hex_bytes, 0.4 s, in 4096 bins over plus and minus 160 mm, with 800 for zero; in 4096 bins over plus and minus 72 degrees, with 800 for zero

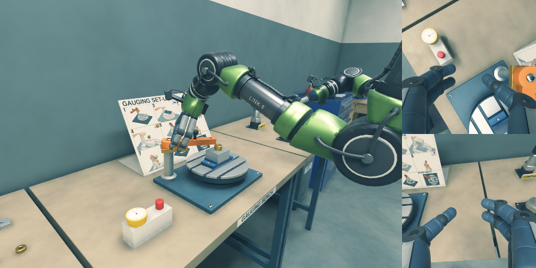R 405 187 995, -62 57 53, 65 0 76, 39, tips 0 -29 146, 12 27 146, -12 28 147. L -64 226 614, -39 91 -11, -23 2 97, 41, tips 0 29 145, 12 -29 147, -12 -29 147. Base. Camera 427, 1 31 95, 100 -3 0

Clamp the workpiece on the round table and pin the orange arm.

8017FC801800800800AF98008008008008008008008008008DA580ADD8586607AAAC8800800800800800800800800800800800800
